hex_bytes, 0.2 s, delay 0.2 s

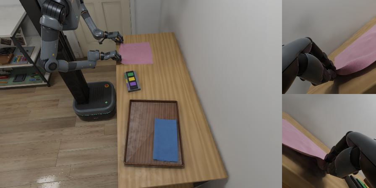R -182 915 1015, 64 77 6, 76 -64 15, 0, tips 16 40 123, 24 50 125, 6 45 123, -14 43 56. L -183 915 1248, 64 77 6, -77 64 0, 0, tips 16 -37 124, 24 -50 125, 6 -48 125, -14 -42 57. Base. Camera 953, -1 81 59, 100 1 0

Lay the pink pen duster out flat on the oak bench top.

8067FB804800800800FFF80080080080080080080080080080080080080680D809800800800FFF800800800800800800800800800800800800800800800
